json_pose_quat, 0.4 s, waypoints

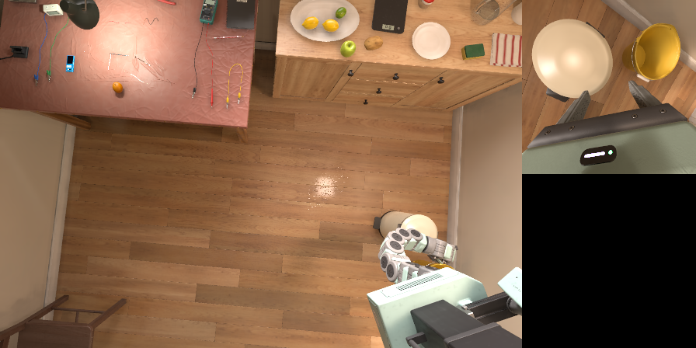R 483 -146 513, 11 -23 -97, 28 -93 25, 86. Base. Camera -358 527 2251, 1 5 -100, 95 -31 0
{"arm": {"position": [0.483, -0.146, 0.513], "rotation": [0.123, 0.981, 0.146, 0.040], "gripper": 0.086}, "base": [0.000, 0.000, 0.000]}

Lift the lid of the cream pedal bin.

{"arm": {"position": [0.427, -0.053, 0.488], "rotation": [0.259, 0.912, 0.300, 0.103], "gripper": 0.074}}
